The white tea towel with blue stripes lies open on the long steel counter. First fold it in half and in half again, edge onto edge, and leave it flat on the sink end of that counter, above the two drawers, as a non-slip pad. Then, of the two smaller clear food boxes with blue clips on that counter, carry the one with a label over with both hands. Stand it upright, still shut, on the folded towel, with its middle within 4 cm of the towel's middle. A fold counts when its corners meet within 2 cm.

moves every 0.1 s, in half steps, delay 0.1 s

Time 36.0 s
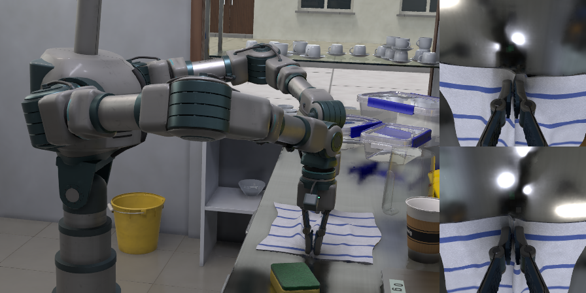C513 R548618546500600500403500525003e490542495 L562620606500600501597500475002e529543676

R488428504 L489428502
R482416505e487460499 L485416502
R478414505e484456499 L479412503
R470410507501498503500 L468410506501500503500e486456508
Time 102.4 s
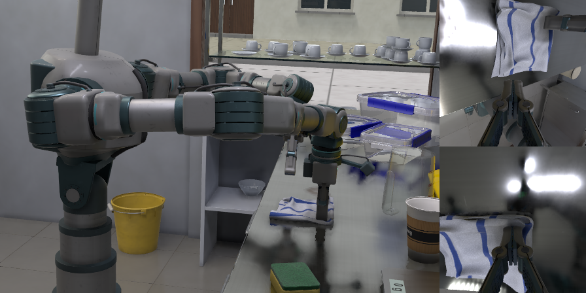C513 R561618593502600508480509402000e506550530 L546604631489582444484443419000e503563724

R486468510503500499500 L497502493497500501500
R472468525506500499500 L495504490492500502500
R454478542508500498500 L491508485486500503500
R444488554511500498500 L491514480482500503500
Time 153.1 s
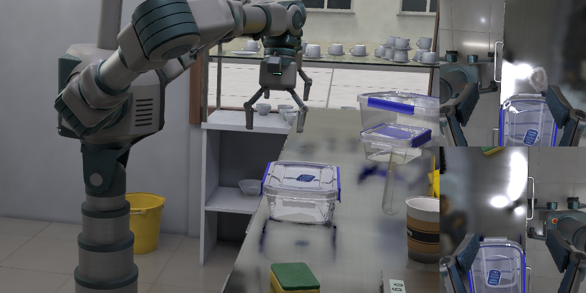C513 R528564564496598479402500517088e475512517 L546565664504597524598500482088e517515727

hold
hold
hold
hold
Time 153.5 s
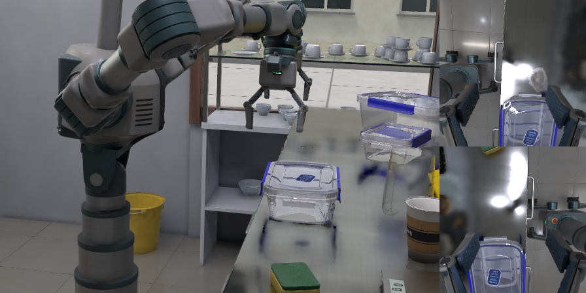C513 R528564564496598479402500517088e475512517 L546565664504597524598500482088e517515727

hold
hold
hold
hold
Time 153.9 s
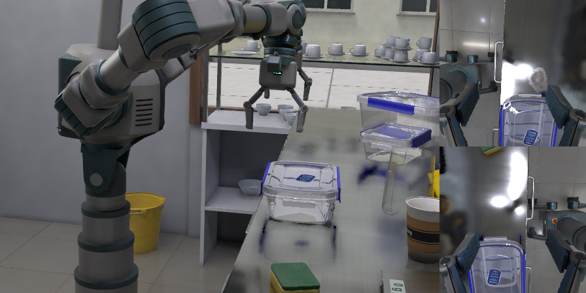C513 R528564564496598479402500517088e475512517 L546565664504597524598500482088e517515727

done
